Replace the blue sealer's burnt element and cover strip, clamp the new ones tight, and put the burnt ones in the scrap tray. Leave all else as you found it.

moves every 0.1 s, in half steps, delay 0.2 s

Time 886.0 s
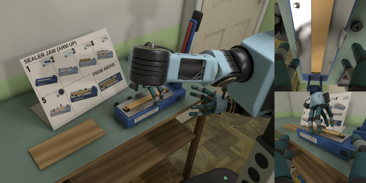C538 R568667449402502519519499598111t519434631i519566631m481566631r481434631e698666435 L523669462518597517432500573112t519566631i519434631m481445632r481555632e514584383

Li500505500
Li500507500
hold
L502496501
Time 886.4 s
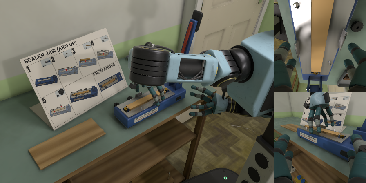C538 R568667449402502519519499598111t519434631i519566631m481566631r481434631e698666435 L523669462518597517432500573107t519560631i519437632m481441631r481559631e514584383

L502492501
L500484500
L500478500
L502474501
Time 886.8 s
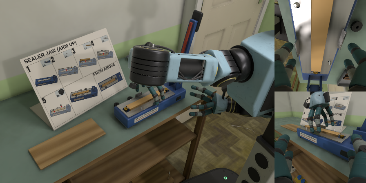C538 R568667449402502519519499598111t519434631i519566631m481566631r481434631e698666435 L523669462519597517432500573102t519560631i519441632m481441631r481559631e514584383

L503476499
hold
hold
hold
